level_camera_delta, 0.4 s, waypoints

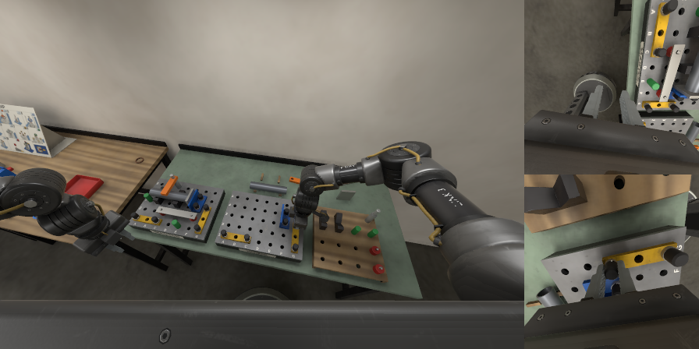R 152 727 312, 0 100 0, -19 0 -98, 22. L -449 584 184, 0 100 0, 42 0 91, 32. Base. Head 0 51. Camera 811, 0 78 63, 100 0 0

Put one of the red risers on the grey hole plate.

R500502499500500500510 L500500500500501501500 B500500501 E501500
